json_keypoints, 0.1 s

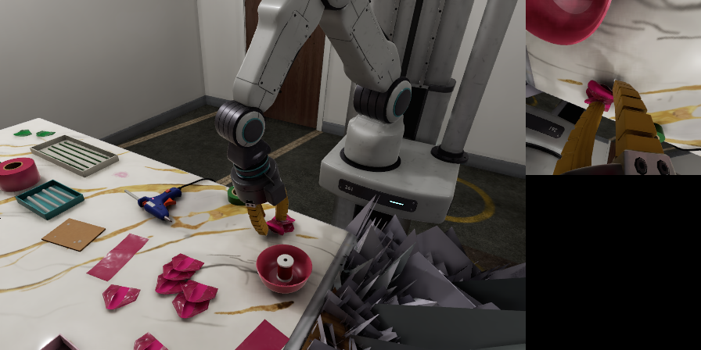R 385 -114 20, -24 9 -97, 62 -75 -22, 31. Camera 846 155 466, -72 -44 -53, -52 85 0
{"arm": {"points": [414.3, -123.8, 136.1, 369.0, -94.4, 26.0, 400.9, -132.8, 14.5]}}

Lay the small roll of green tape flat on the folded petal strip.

{"arm": {"points": [411.5, -122.7, 142.0, 368.6, -93.1, 30.4, 403.5, -134.9, 19.7]}}
